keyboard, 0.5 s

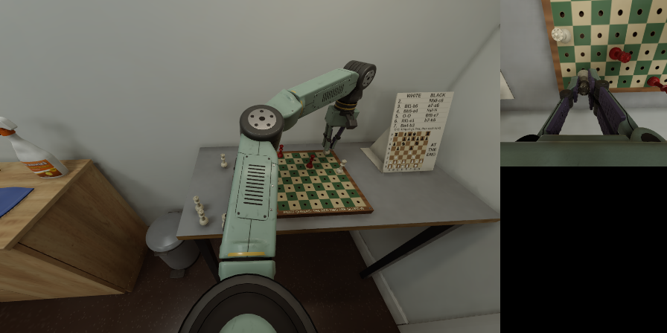R 312 385 537, 0 100 0, -100 0 -2, 14. Base. Camera 488, 0 68 73, 100 0 0

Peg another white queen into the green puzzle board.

> d2 f19 x5
